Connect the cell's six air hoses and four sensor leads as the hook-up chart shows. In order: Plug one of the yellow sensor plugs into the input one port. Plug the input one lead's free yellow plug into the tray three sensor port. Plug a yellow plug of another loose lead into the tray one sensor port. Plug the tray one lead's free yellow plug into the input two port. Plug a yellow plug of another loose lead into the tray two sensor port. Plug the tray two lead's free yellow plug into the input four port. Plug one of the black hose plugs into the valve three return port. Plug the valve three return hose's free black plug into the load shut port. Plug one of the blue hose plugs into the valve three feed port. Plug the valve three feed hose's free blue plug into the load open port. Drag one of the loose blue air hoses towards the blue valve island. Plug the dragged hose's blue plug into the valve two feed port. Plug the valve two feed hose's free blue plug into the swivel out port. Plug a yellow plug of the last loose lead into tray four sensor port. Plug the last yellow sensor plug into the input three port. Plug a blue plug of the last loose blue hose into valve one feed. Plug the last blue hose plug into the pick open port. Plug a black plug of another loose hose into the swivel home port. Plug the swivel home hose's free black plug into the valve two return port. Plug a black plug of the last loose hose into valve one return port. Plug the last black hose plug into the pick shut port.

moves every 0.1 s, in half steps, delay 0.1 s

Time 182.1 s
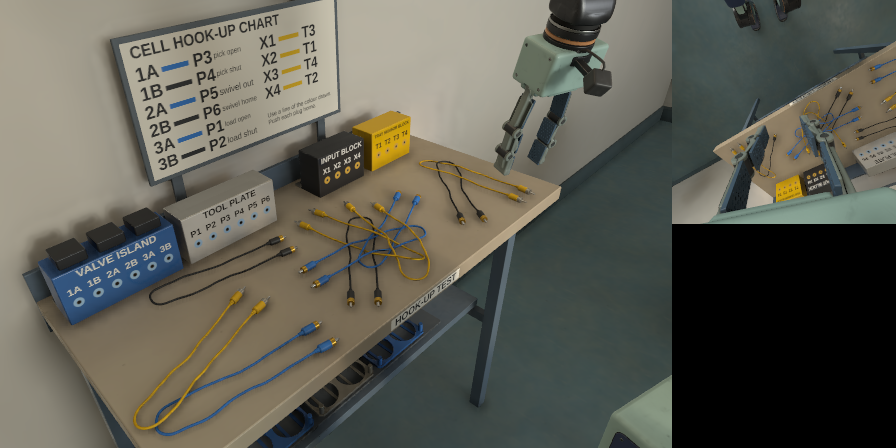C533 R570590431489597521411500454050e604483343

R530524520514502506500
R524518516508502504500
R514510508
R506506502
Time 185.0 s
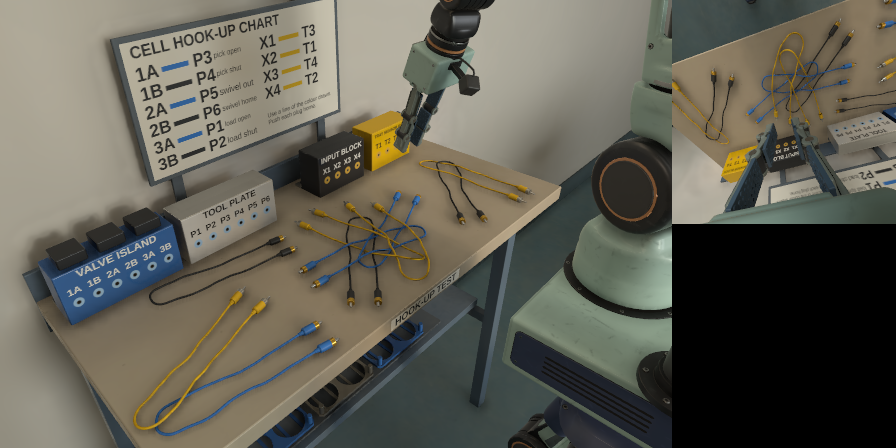C533 R530599472477594525426500433028e584483390

R444562554500504500500
R438572562502506500500
R436574566502506500500
R436574564502506500500
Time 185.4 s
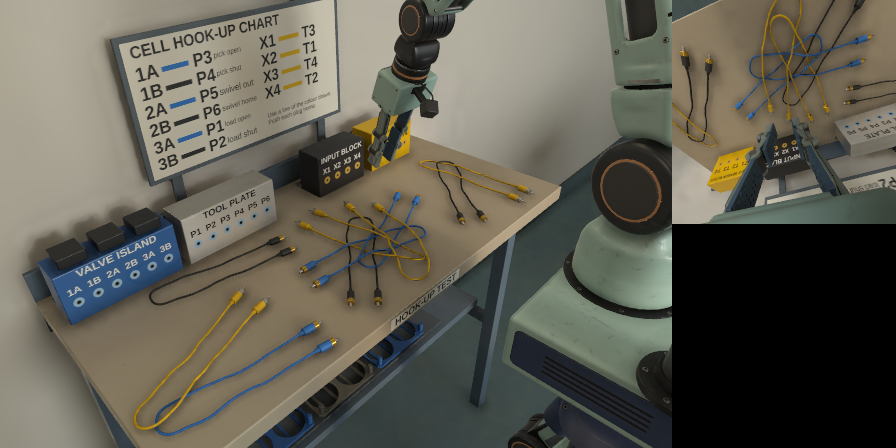C533 R516615486479594525423500436028e569492414

R444570556502506500500
R452566548502504502500
R466558536502504502500
R476552526
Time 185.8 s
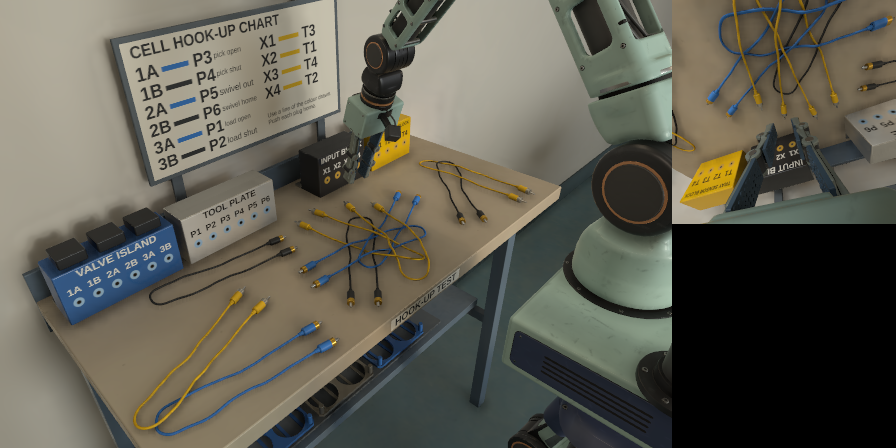C533 R506629496480595526421500439028e559501425

R486540514
R496528506
R500514502
hold
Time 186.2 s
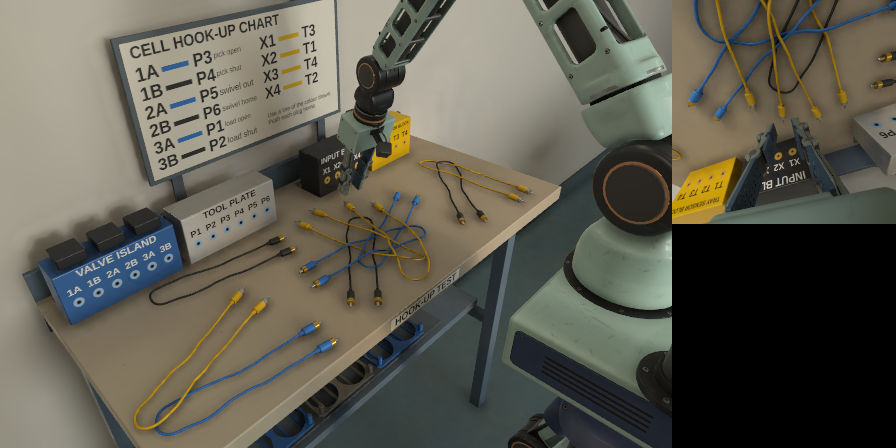C533 R503637499480594527420500439028e554508431

hold
hold
R500514496500508500497
R502530494500516500500
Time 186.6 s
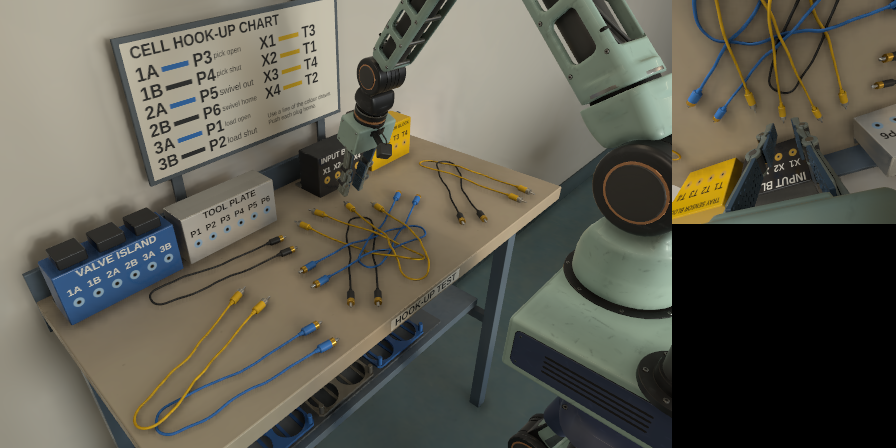C533 R504637499480594527420500440028e554508431

R502544492500518500500
R502546494500518500500
R502540496500512498500
R500530500
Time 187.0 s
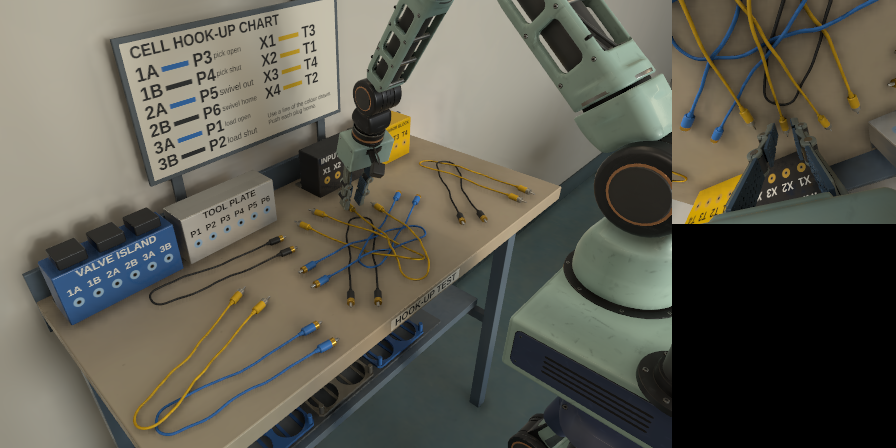C533 R504646497484594529413500451025e547512431

R500518500
hold
R500506500500500500500
R500506500500500500490
R500506500500500500490
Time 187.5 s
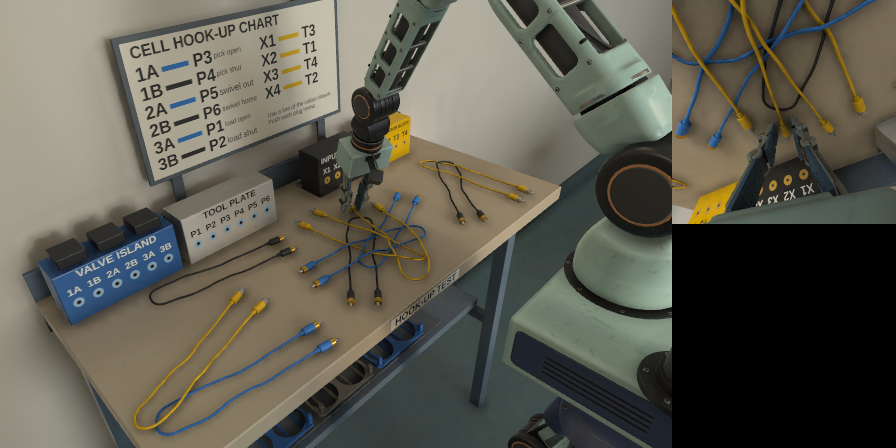C533 R504649497484594529412500452025e545514431

R500506500500500500490
R500504500500500500483
hold
hold
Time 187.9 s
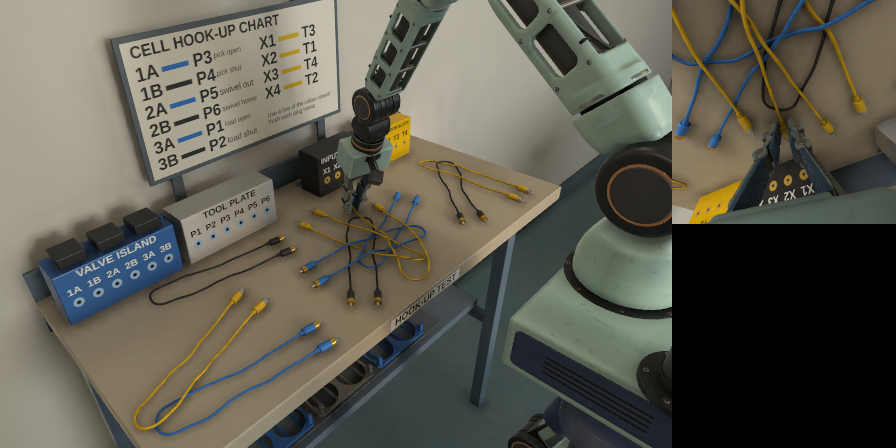C533 R504649497484594530412500452013e545514431

hold
R500504500
hold
hold
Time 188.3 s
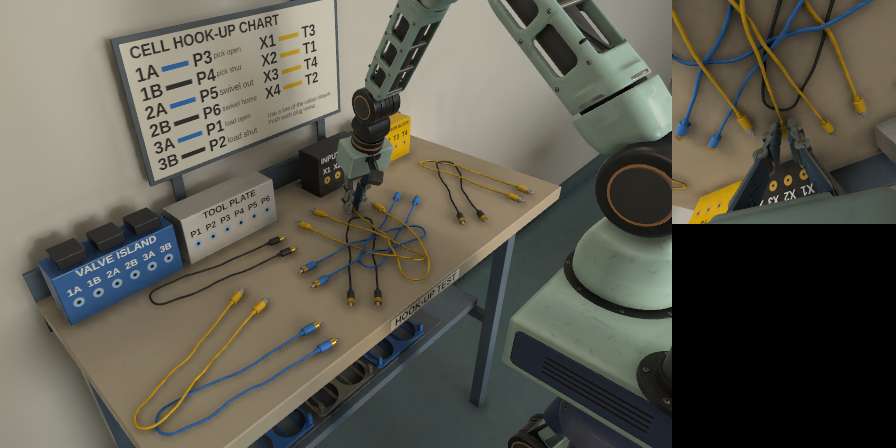C533 R504649497484594530412500452013e545514431

hold
hold
hold
hold
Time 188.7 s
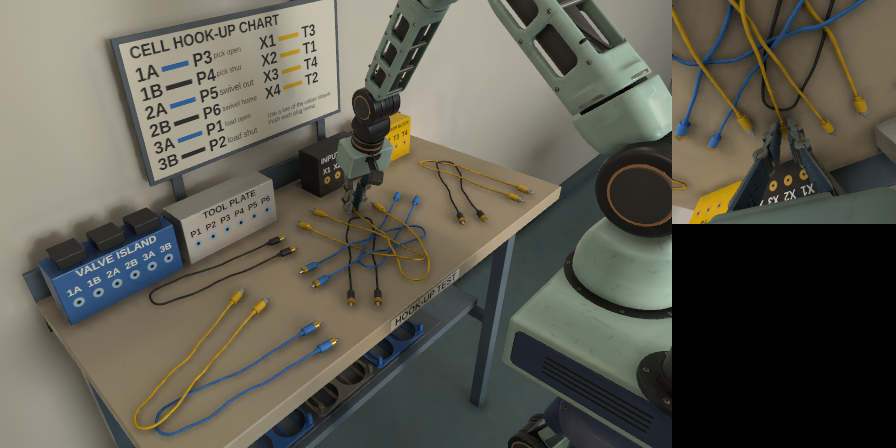C533 R504649497484594530412500452013e545514431

hold
hold
R500502500
R500486500
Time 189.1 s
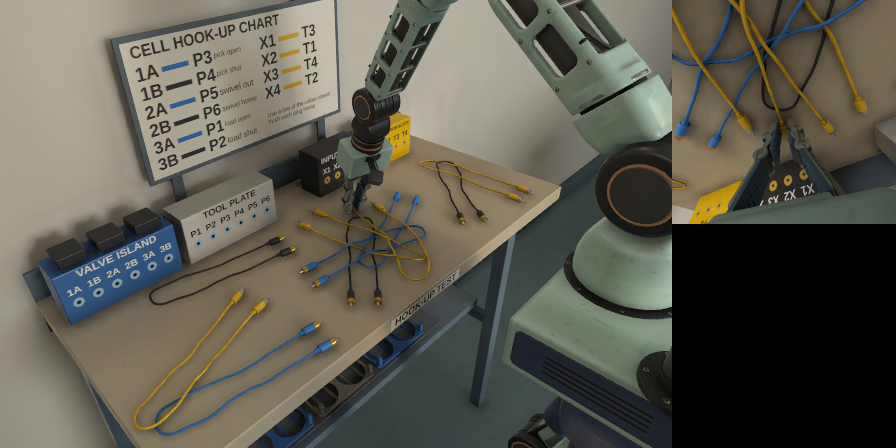C533 R504649497484594530412500452013e545514431

R500466500500498498500
R498440504500486500500
R498428508500472500500
R494440530498466500500
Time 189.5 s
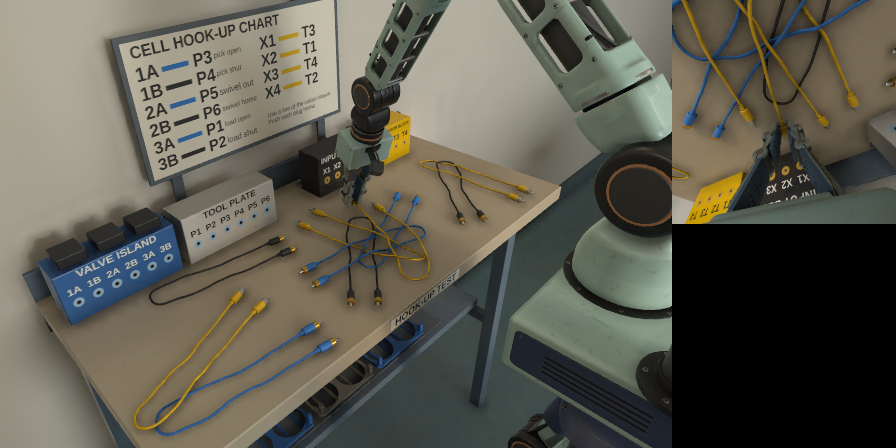C533 R503642498483594529414501448013e548510429

R488466548498466502500
R482506546500480502500
R480532534
R480536520502498500500
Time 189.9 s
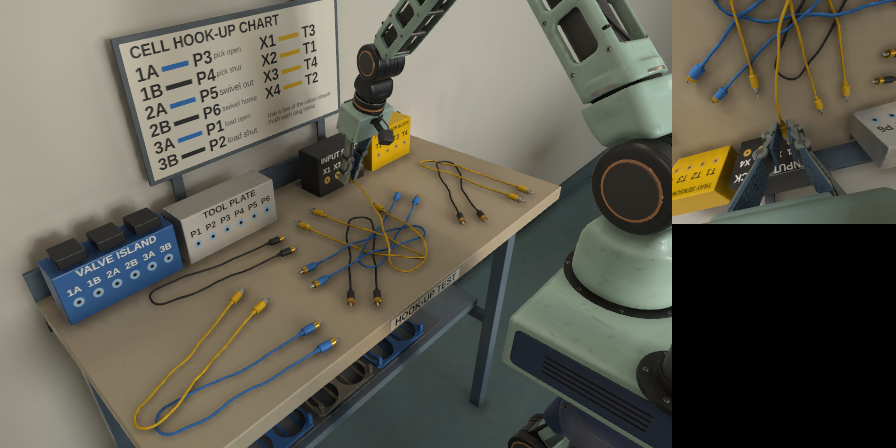C533 R502635506477594524428500431013e558510436

R486524514
R494512508
hold
hold
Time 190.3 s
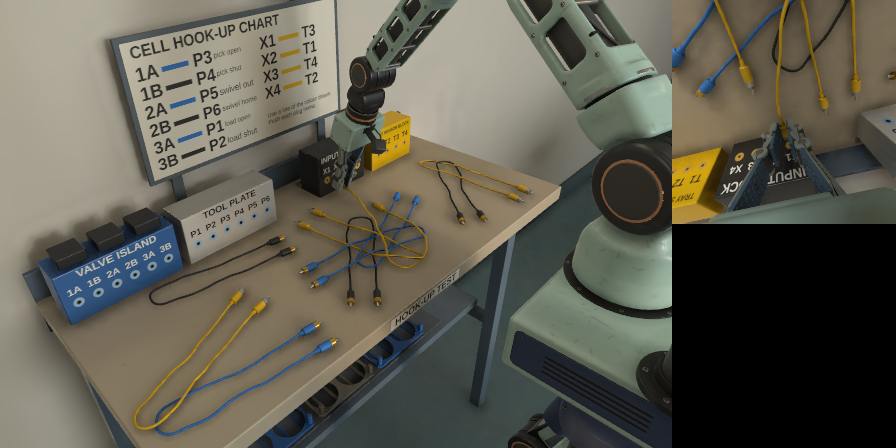C533 R498640509477594524428501430013e555516440

hold
hold
hold
hold
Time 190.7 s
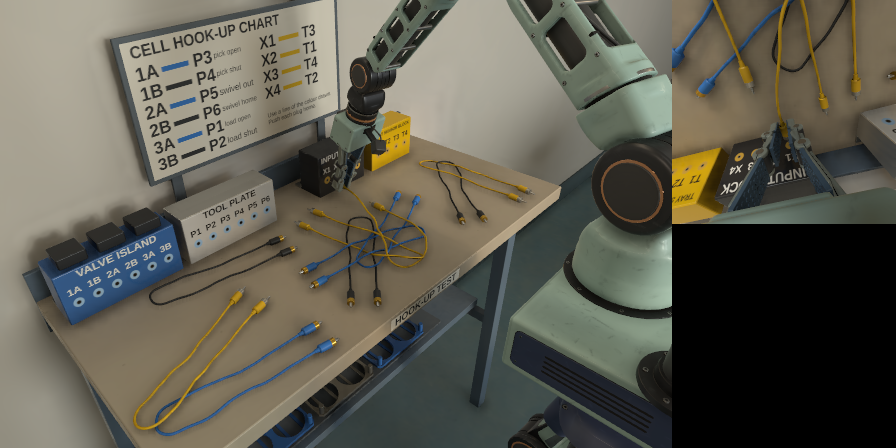C533 R498640509477594524428501430013e555516440

hold
hold
hold
hold
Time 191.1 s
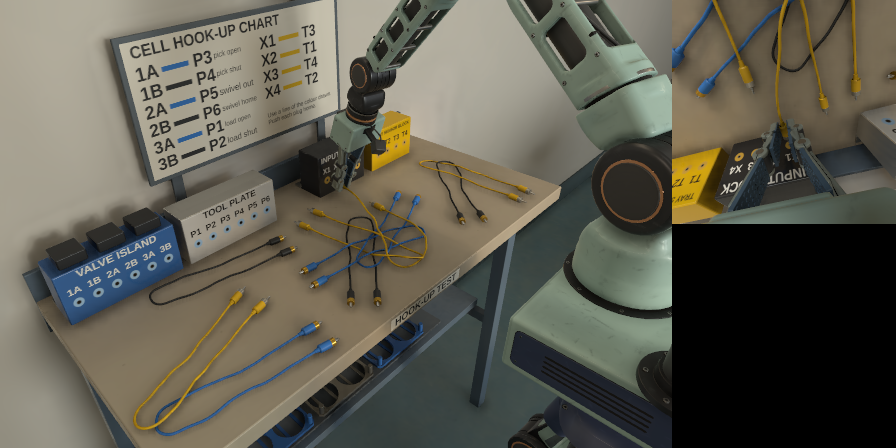C533 R498640509477594524428501430013e555516440

hold
R498500502
R494500504
R492502504
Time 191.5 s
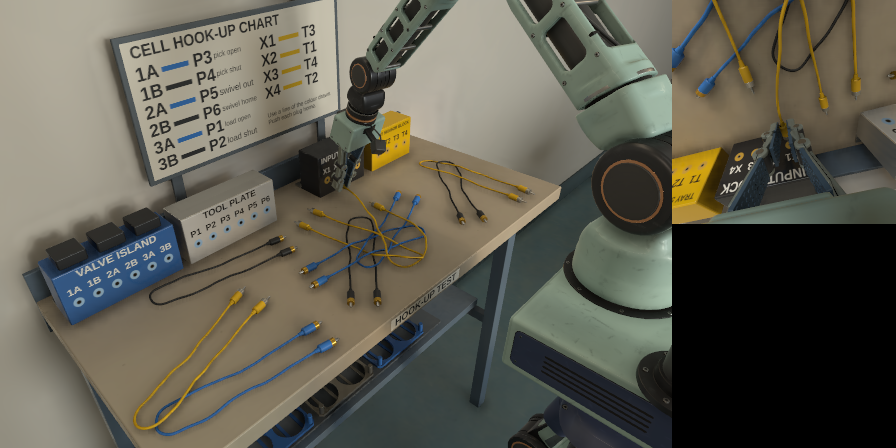C533 R498640509477594524428501430013e554516440

R492502506
R492502508
R492500508
R492500508
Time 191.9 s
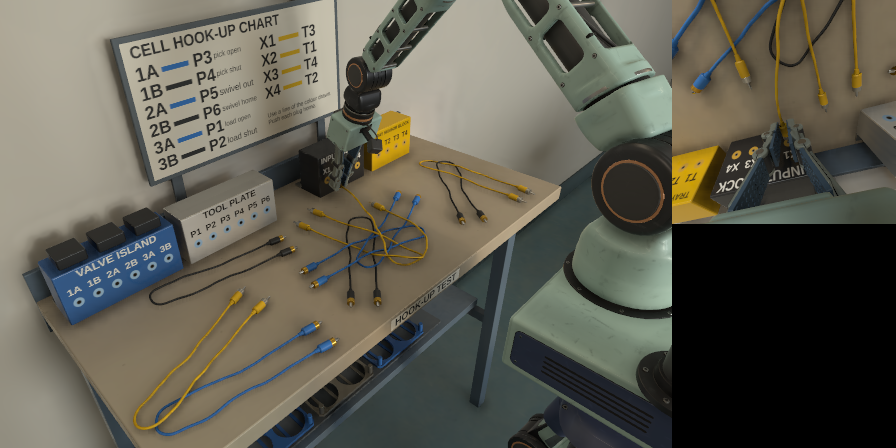C533 R497641510477594524428501430013e553517441

R488500508
R488500510
R486500512
R486500512
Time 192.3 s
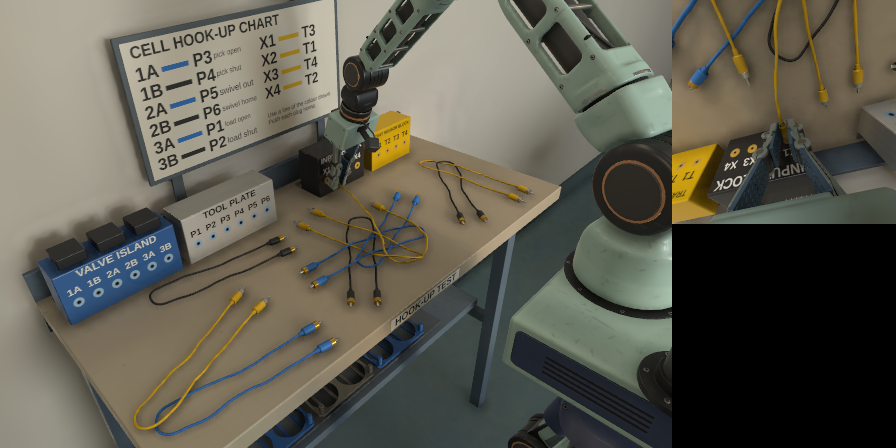C533 R496641512478594524428501430013e552518442

R484500514
R482500516
R480500516
R484498514
